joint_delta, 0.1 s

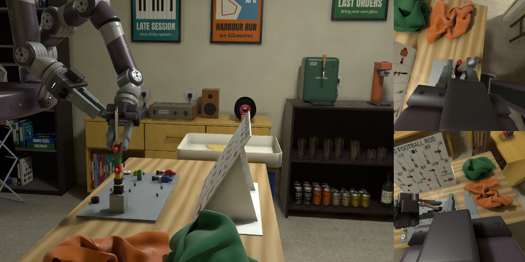R joints 5 0 37 135 0 -44 0, 431 -224 316, 79 -8 -61, -10 -100 0, 26. L joints -24 48 12 94 -99 -37 41, 450 -126 207, 1 -65 -76, -100 -1 0, 33. Torso joints 848. Base. Camera 797 -1168 466, -12 97 -20, 99 12 2

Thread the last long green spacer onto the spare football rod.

R499500500500501500499500 L512493502509495495493500 B500500500
